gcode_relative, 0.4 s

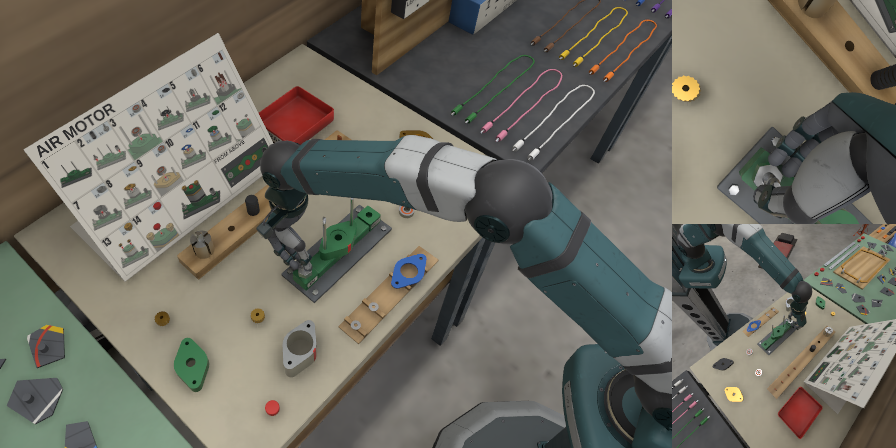R 559 -312 64, -44 40 -80, 59 -54 -60, 21, tips 18 29 124, 22 65 125, 4 66 125. Base. Camera 513 238 964, -2 -58 -82, -100 3 0

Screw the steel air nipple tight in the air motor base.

G91 G1 X-3.2 Y-2.4 Z0.3 A0.1 B0.1 C-34.0 S5.7
M100 (thumb) -0.2 4.6 -1.0
M100 (index) -0.1 -2.1 -0.8
